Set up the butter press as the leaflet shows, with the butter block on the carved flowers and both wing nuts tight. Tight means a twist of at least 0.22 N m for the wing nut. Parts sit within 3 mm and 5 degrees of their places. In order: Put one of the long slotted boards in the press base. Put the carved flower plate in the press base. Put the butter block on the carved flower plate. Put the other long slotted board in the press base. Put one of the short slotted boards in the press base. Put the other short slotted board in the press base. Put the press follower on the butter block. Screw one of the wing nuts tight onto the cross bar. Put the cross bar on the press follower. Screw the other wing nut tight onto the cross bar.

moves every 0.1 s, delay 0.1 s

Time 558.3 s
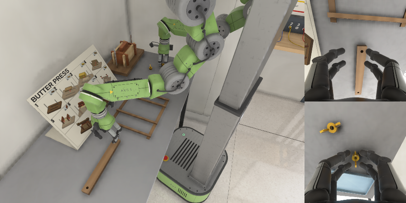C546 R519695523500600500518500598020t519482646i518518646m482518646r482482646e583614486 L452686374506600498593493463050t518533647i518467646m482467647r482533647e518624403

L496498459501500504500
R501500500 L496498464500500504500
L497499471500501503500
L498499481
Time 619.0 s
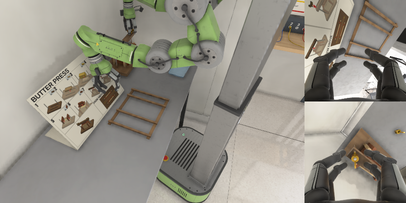C546 R465658559501600500549500413043t519471646i518529646m482529647r482470646e531600519 L451660428526596489597474497046t518530646i518469647m482469646r482531646e508605412

R501499500
hold
R501499499t500503500i500498500m500497500r500502500
Rt500505500i500496500m500495500r500505500
Ri500496500m500495500
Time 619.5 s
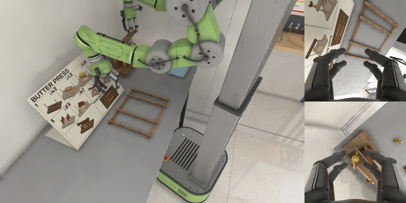C546 R465658559501600500553500415040t519472646i518528646m482528647r482471646e530600519 L452660428526596489597474497046t518530646i518469647m482469646r482531646e508605412

Rt500505500i500496500m500495500r500505500
Rt500505500i500496500m500495500r500504500
Rt500505500i500496500m500495500r500504500
Rt500505500i500496500m500495500r500504500
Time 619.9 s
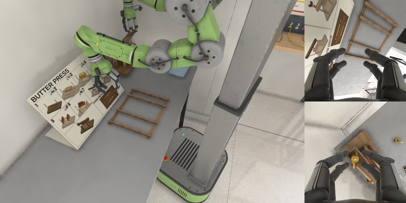C546 R465658559501600500553500415029t519479646i518523646m482522647r482477646e530600519 L452660428526596489597474497046t518530646i518469647m482469646r482531646e508605412

Rt500505500i500496500m500495500r500504500
Rt500505500i500496500m500495500r500504500
Rt500505500i500496500m500495500r500504500
Rt500505500i500496500m500495500r500504500
